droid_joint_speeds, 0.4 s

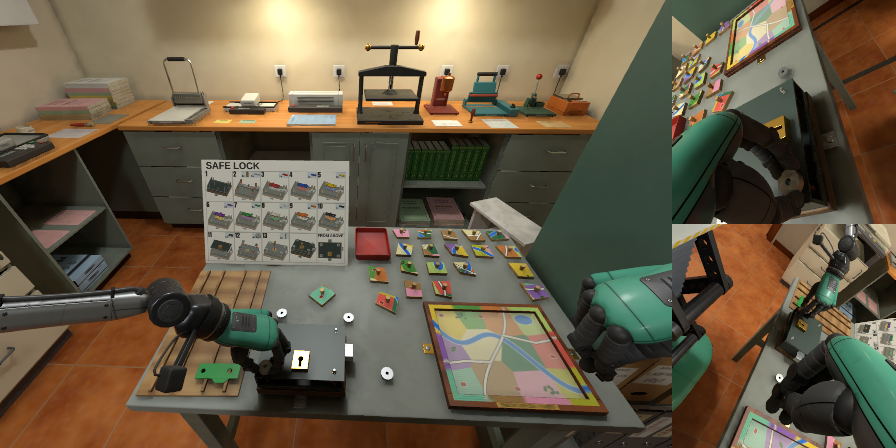R joints 5 59 18 129 107 -102 -49, 295 -260 1082, 0 0 -100, -3 100 0, 0, tips 15 59 118, 22 44 122, 5 40 120, -10 42 57, -21 42 51. L joints 88 72 -116 121 93 -31 -33, 353 171 878, -1 0 -100, -33 95 0, 17, tips 15 -31 124, 24 -62 125, 6 -62 125, -10 -43 56, -22 -42 51. Torso joints 324. Base. Head 6 34. Camera 110 10 1395, 80 9 -60, 11 -99 -1

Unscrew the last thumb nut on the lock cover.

[-0.01, 0.00, 0.01, 0.00, 0.00, 0.00, 0.00, 1.00, 0.000, 0.000, 0.000, 0.000, 0.000, 0.000, 0.000, 0.000, 0.000, 0.000, 0.000, 0.000, 0.000, 0.000, 0.000, -0.33, 0.13, 0.20, 0.39, -2.05, -0.16, 2.72, 0.99, 0.000, 0.000, 0.000, 0.000, 0.000, 0.000, 0.000, 0.000, 0.000, 0.000, 0.000, 0.000, 0.000, 0.000, 0.000, 0.000, 0.000, 0.000, 0.000, 0.00, 0.00]
